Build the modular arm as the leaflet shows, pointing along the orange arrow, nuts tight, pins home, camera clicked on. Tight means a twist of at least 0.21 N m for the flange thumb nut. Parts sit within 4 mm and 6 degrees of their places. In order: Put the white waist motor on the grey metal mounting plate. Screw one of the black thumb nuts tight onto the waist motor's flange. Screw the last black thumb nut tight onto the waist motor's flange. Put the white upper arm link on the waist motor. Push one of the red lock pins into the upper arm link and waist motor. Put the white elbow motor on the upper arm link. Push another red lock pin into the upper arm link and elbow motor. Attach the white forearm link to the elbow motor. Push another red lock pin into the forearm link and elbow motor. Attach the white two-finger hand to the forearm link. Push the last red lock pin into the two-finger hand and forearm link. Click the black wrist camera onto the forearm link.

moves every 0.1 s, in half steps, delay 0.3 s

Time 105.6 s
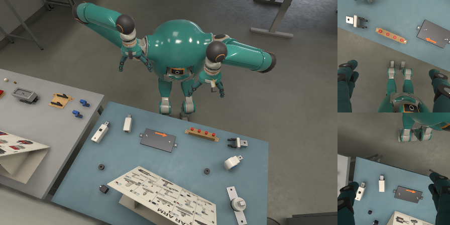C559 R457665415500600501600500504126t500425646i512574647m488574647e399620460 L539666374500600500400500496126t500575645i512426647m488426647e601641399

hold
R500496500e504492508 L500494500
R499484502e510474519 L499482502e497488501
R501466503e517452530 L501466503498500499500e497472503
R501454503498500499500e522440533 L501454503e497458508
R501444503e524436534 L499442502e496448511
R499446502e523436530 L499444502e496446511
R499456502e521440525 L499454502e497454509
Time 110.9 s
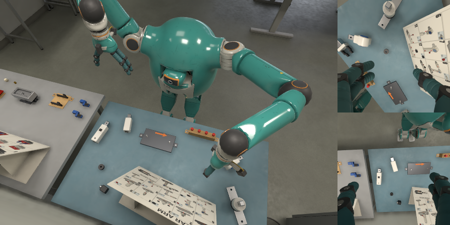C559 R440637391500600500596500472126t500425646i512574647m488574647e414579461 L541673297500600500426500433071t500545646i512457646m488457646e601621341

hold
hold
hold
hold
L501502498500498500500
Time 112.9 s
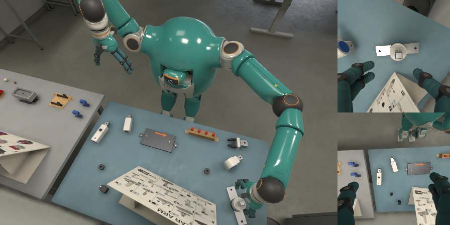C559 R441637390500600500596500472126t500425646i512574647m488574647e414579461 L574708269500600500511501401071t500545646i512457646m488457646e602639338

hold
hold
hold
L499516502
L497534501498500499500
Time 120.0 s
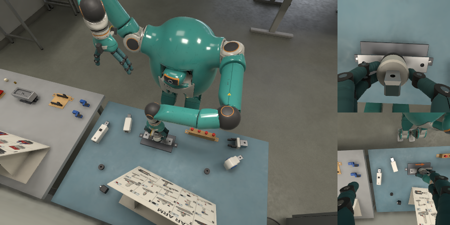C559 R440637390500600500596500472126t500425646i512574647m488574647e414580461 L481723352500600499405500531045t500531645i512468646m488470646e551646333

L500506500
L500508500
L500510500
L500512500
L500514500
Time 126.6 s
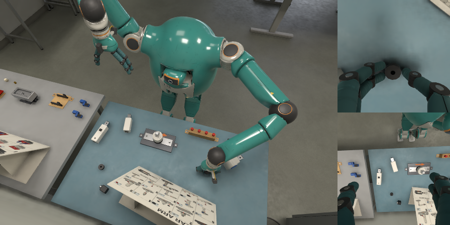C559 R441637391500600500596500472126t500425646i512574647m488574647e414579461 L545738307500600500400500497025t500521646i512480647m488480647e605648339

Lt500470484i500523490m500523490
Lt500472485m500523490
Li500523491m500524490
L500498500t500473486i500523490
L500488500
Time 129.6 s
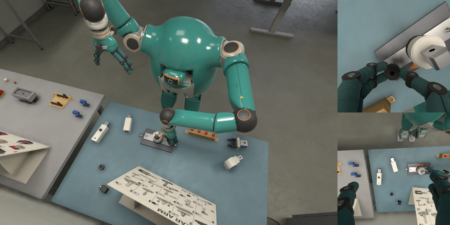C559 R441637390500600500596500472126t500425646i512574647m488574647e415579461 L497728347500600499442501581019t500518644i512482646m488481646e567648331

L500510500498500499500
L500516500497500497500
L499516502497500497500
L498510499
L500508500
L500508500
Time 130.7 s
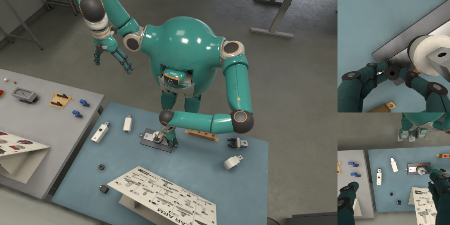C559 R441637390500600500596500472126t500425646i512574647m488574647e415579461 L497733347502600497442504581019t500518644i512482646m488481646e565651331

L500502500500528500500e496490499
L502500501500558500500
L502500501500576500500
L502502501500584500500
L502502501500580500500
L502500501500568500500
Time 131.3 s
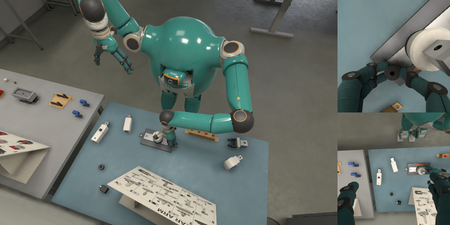C559 R440637391500600500596500472126t500425646i512574647m488574647e414579461 L497733348501600496466504594019t500518644i512482646m488481646e565649331

L502500501501540498500
hold
L500502500500502500500
hold
hold
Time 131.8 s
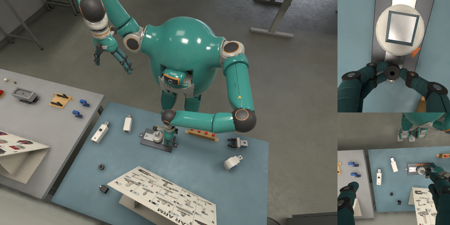C559 R440637390500600500596500472126t500425646i512574647m488574647e414579461 L497733348499600496522504598019t500518644i512482646m488481646e565647331

Lt500480491i500518493m500519492
L499502497t500493498i500506498m500507498
L498502489503500499500t500501500i500499500m500499500
L497502480504500499500t500502500i500498500m500498500
L495504473t500501499i500496500m500496500
L494504468502498501500t500500499i500495500m500495500
L493504466t500507500i500487501m500487501
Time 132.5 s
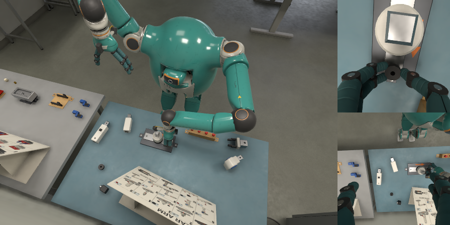C559 R441637391500600500596500472126t500425646i512574647m488574647e415579461 L497733347499600497522503597023t500522645i512482646m488482646e566648331

L495506462500498500500t500514500i500480501m500480501
L495506462500500500500t500521499i500474501m500474501
L496506464500500500500t500526497i500472500m500473500
L509504469500498500500t500521497
L521502471t500514497m500489499
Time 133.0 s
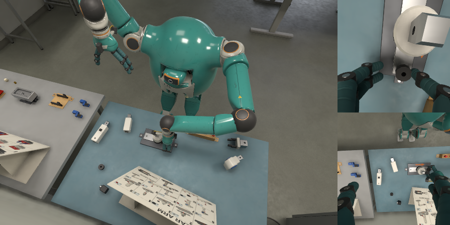C559 R441637391500600500596500472126t500425646i512574647m488574647e414579461 L496733341499600500522500598063t500546646i512466647m488466647e566648331

L519500471t500503499e517490500
L508500471t500493503
L494498470t500490503
L484500473t500490503
L470498478t500488503
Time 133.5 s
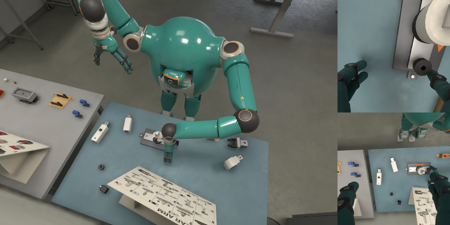C559 R441637390500600500596500472126t500425646i512574647m488574647e415579461 L499734333499600501521499598110t500570642i512442647m488443647e569647331

L458498491t500488502
L454498509t500491501
L462502522
L477500528t500502500
L490500533t500504500
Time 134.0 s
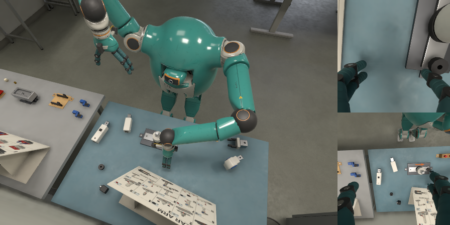C559 R441637390500600500596500472126t500425646i512574647m488574647e415579461 L494734327500600501523499597095t500554646i512442647m488442647e563649331

L505502534500500500500t500506500
L518502532t500509499
L532504524t500512499
L544504514t500514498
L551504495t500513498
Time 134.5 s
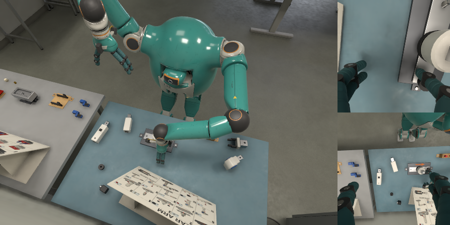C559 R440637390500600500596500472126t500425646i512574647m488574647e415579461 L489734334499600500521500598090t500549647i512442647m488442647e561649331

L537500479t500504499
L520500473t500500499
L508500471t500498500
L494500470t500496501
L483498470t500494501
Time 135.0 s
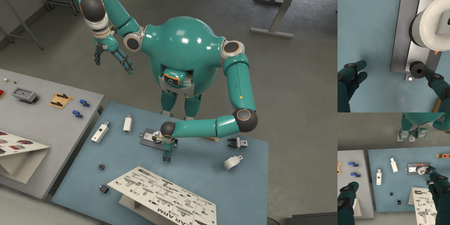C559 R441637390500600500596500472126t500425646i512574647m488574647e415579461 L499734334499600501521500598106t500566644i512442647m488442647e569648331

L470498478t500491502
L459498490t500489502
L454498509t500492502
L460500524
L476500532
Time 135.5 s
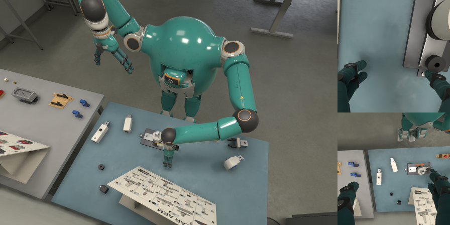C559 R441637390500600500596500472126t500425646i512574647m488574647e415579461 L497734327501600501524499597102t500562645i512442647m488442647e566649331

L490502535t500505499
L507502534t500507499
L518502532t500510499
L534504525t500513498
L544504514t500514498
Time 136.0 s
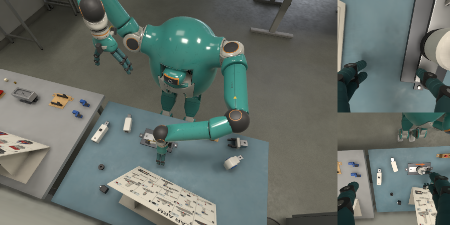C559 R440637390500600500596500472126t500425646i512574647m488574647e415579461 L489734332499600500522500598090t500550647i512442647m488442647e561649331

L551504495t500511498e533488497
L537500481
L518500474t500499500
L506500472t500498500
L496500471t500496501
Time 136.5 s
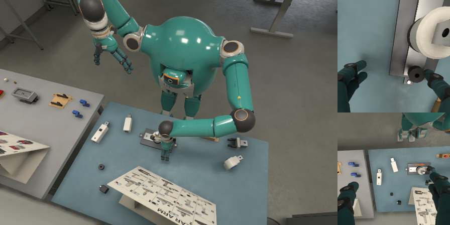C559 R441637391500600500596500472126t500425646i512574647m488574647e415579461 L497734336499600500521500598106t500566644i512442647m488442647e568647331

L485498471t500493501
L471498479t500491502
L459498490t500489502
L454498509t500492502
L458500523
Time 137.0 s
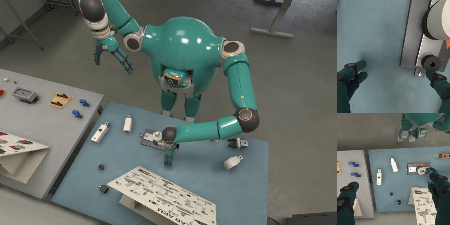C559 R441637391500600500596500472126t500425646i512574647m488574647e415579461 L499734328500600501523499597107t500566644i512442647m488442647e567648331

L476500532
L490502535t500504500
L505502534t500507499
L518502532t500510499
L534504525t500513498
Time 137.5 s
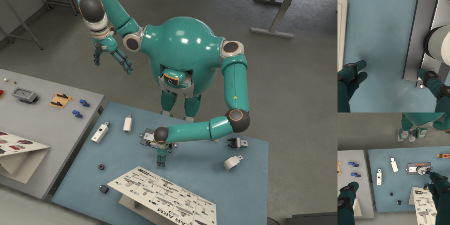C559 R440637391500600500596500472126t500425646i512574647m488574647e415579461 L490734331499600501522500598091t500551647i512442647m488442647e560649331

L541504515t500515498
L539504503t500512497
hold
Lt500500499
Lt500495501
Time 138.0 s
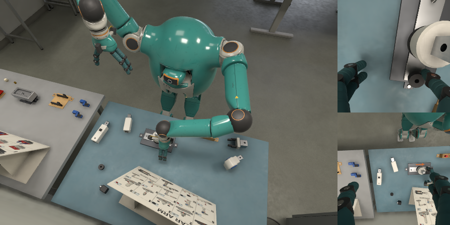C559 R440637391500600500596500472126t500425646i512574647m488574647e414579461 L495734337499600501521500598104t500564645i512442647m488442647e565648331

hold
Lt500495502
L506500494t500495502
L516500485t500495501
L520500475t500494501
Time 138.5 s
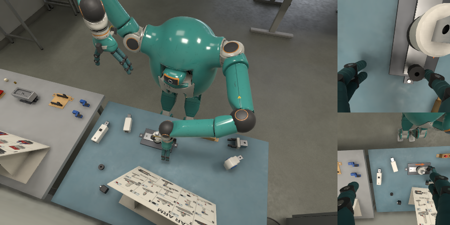C559 R441637391500600500596500472126t500425646i512574647m488574647e415579461 L495734337499600501522499598103t500563644i512442647m488442647e565648331

L516500467t500493501
L502500465t500491501
L489498466t500491501
L475498474t500490501
L465498485
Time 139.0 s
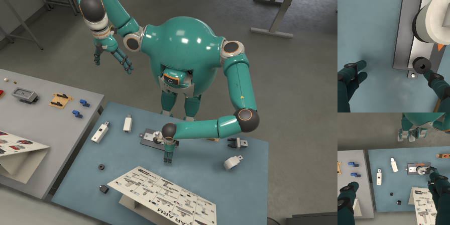C559 R441637391500600500596500472126t500425646i512574647m488574647e415579461 L499734332500600501522499598104t500563645i512442647m488442647e569648331

L464500500
L469500510t500503500
L476500519t500505500
L485500529t500506500
L499502533t500508499
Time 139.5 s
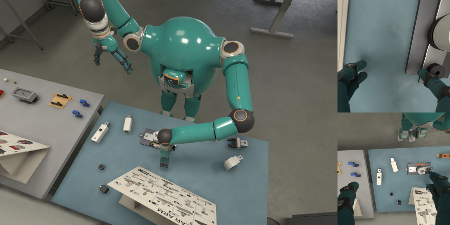C559 R440637391500600500596500472126t500425646i512574647m488574647e415579461 L492734328500600501522499598094t500553646i512442647m488442647e562649331

L513502534t500510499
L528502529t500512498
L538504518t500513498
L545504499t500510498e531488496
L539502486t500503499
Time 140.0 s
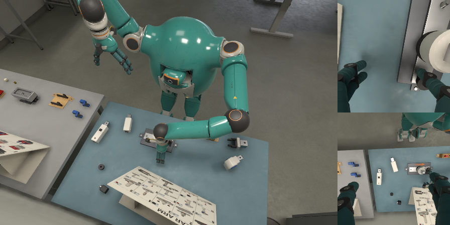C559 R440637390500600500596500472126t500425646i512574647m488574647e415579461 L490733335498600500521500598094t500553646i512442647m488442647e562649331

L525500477t500499500
L515500471t500497501
L503498469t500495501
L489498471t500493501
L477500475t500491502
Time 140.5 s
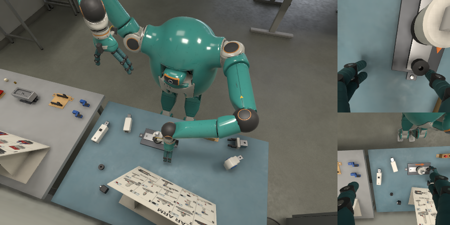C559 R441637390500600500596500472126t500425646i512574647m488574647e415579461 L499734333499600501521499598108t500567644i512442647m488442647e569647331

L465498485t500490502
L457498501t500492501
L456500516
L470500523
L485500531t500503500
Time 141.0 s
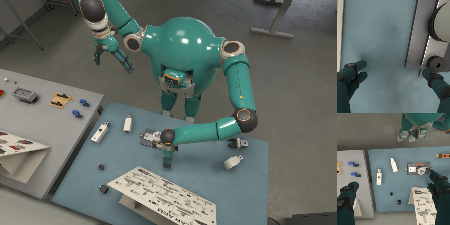C559 R441637390500600500596500472126t500425646i512574647m488574647e415579461 L495734327500600501523499597098t500557646i512442647m488442647e564648331

L499500532t500504500
L511502534t500508500
L526502528t500511499
L539504521t500514499
L542504509t500515498
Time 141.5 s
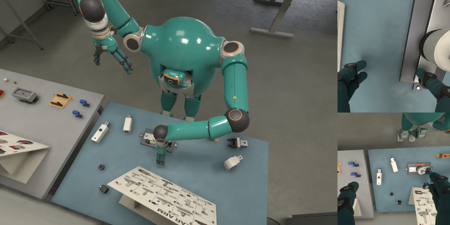C559 R440637390500600500596500472126t500425646i512574647m488574647e414579461 L489734333499600500521500598090t500549646i512442647m488442647e561648331

L529504498t500507499
L508500496
Lt500499500
Lt500496500
L500500500t500494501
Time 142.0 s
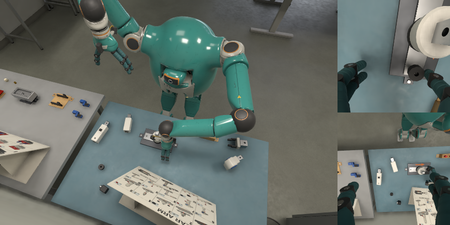C559 R441637391500600500596500472126t500425646i512574647m488574647e415579461 L496734336499600501521500598106t500565645i512442647m488442647e565648331

L501500503t500497501i500504500m500504500
L503500510t500497501i500512500m500512500
L504500518i500512500m500512500
L506502525i500512500m500512500
L507502528i500512500m500512500
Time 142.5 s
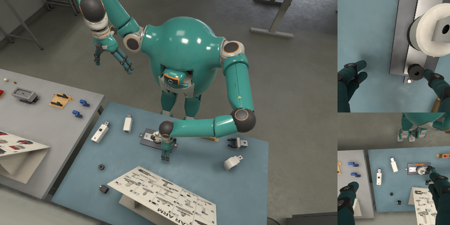C559 R441637391500600500596500472126t500425646i512574647m488574647e414579461 L496734337499600501522500598102t500563645i512444647m488444647e565648331

L507502528i500512500m500512500
L507502528500494500500i500512500m500512500
L506502525500470500500i500512500m500512500
L504500518500442500500t500484500i500505499m500505499
L501500509500428500500t500489500i500502500m500502500e500502500
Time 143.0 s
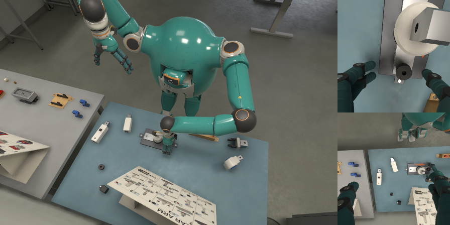C559 R441637391500600500596500472126t500425646i512574647m488574647e414579461 L497734344499600501521500598081t500561646i512463647m488463647e566648331

L499500502500424500500t500484500i500503500m500503500
L500500500500426500500t500486499
L500500500500430500500t500487500
L500500500500456500500t500488500
L500500500500484500500t500491500
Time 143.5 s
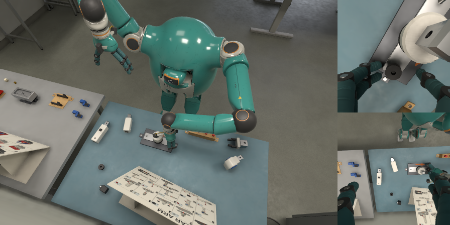C559 R441637391500600500596500472126t500425646i512574647m488574647e414579461 L497734347499600500465499594059t500547646i512471646m488471646e567649331

Lt500487498i500511498m500510498
Lt500497500i500501500m500500501
Lt500497500i500502500m500503500
Lt500499501i500501501m500501501
Lt500496500i500504500m500505500
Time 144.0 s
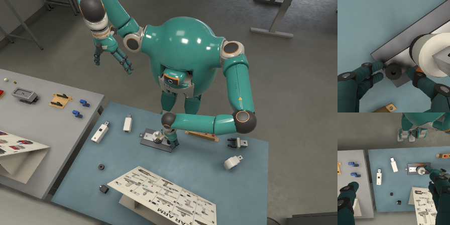C559 R441637391500600500596500472126t500425646i512574647m488574647e414579461 L498734347499600500442499581034t500528645i512477646m488477646e567650331

Lt500495500i500504500m500505500
Lt500495500i500505500m500505500
Lt500495500i500504500m500505500
Lt500495500i500505500m500505500
Lt500497499i500503499m500503499
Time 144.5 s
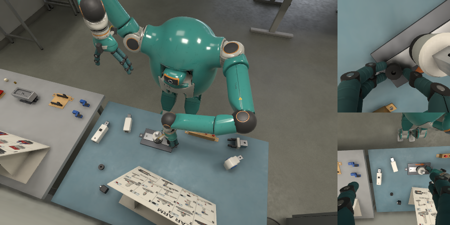C559 R441637391500600500596500472126t500425646i512574647m488574647e414579461 L498734347499600500442499581026t500524645i512480646m488481647e567650331

Lt500485495i500511496m500511496
Lt500474488i500520491m500520491
L497500501500506500500t500470484i500524489m500523489
L500500500500534500500
L500498500500566500500t500471485i500524490m500524489
L500498500500582500500
L500498500500584500500
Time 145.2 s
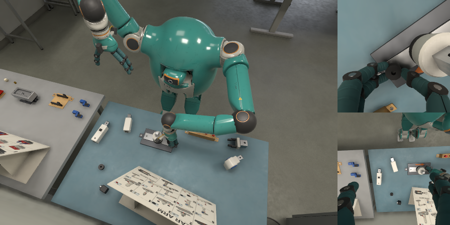C559 R441637390500600500596500472126t500425646i512574647m488574647e414579461 L497734347499600500446499584019t500520645i512482646m488484646e567650331

L500498500500584500500e494484500
L500498500502580501500
L500498500502550501500
L500498500500518500500
hold
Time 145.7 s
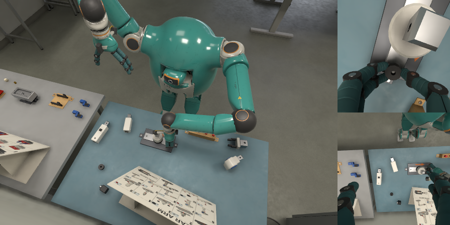C559 R441637390500600500596500472126t500425646i512574647m488574647e415579461 L498734347499600500517500598019t500519645i512482646m488484646e566647331

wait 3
L500496500
hold
hold
L500496500500538500500
L500496500501568498500
L500496500501552498500
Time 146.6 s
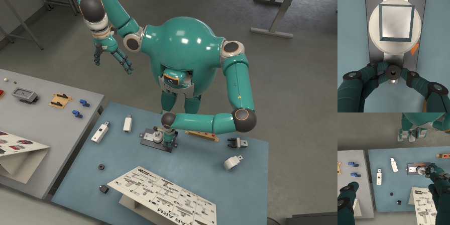C559 R440637390500600500596500472126t500425646i512574647m488574647e414579461 L498734347499600500531500595019t500520645i512482646m488484646e566647331

hold
L500496500502504501500
hold
hold
L500496500500534500500
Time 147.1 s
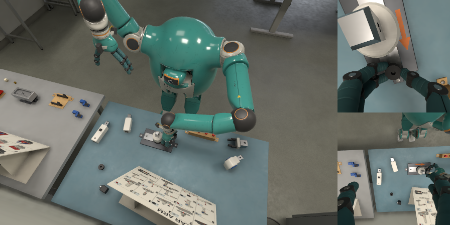C559 R440637390500600500596500472126t500425646i512574647m488574647e414579461 L498734347500600500561500579019t500520645i512482646m488484646e565646331

L500496500500564500500
L500496500500550500500i500525489
hold
hold
Li500527488m500521490
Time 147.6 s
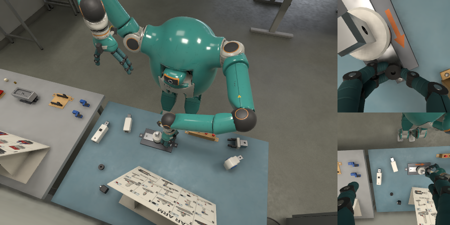C559 R441637390500600500596500472126t500425646i512574647m488574647e414579461 L498734347499600500580500560019t500519645i512482647m488485646e565646331

Lt500478490i500521492m500516493
Lt500492497i500507498m500506498
Lt500501500i500499500m500499500
Lt500502500i500498500m500498500
L499498504t500503500i500497500m500497500
Lt500503500i500497500m500497500
Lt500507500i500494499m500489499
Lt500505500m500489499
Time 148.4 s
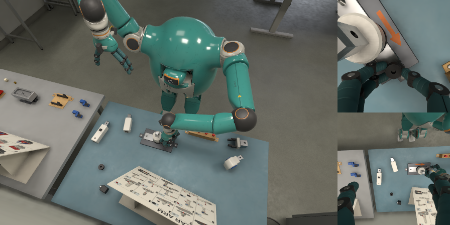C559 R441637390500600500596500472126t500425646i512574647m488574647e415579461 L498734347499600501582500557025t500523645i512479647m488483647e565646331

Li500496500
Lm500497500
L500500500500494500500
L500500500500456500500m500501501e498498499
L500500500500416500500
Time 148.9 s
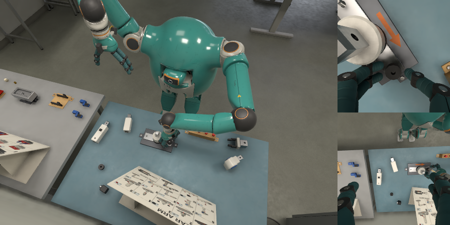C559 R441637391500600500596500472126t500425646i512574647m488574647e415579461 L498734347499600501582500557039t500528645i512473647m488472646e565646331

L500500500500396500500t500500501
L500500500500394500500m500501500
L499500502500392500500
L499500502498392499500
L500500500498394499500
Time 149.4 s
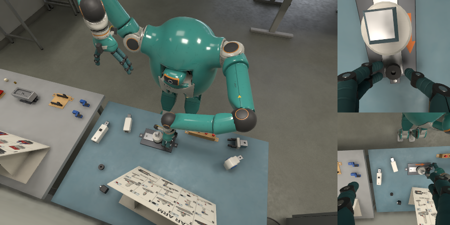C559 R441637391500600500596500472126t500425646i512574647m488574647e414580461 L498734347499600501526499597039t500529646i512473647m488472647e566647331

L500500500500402500500e502506501
L500500500500438500500
L500500500500476500500
hold
hold
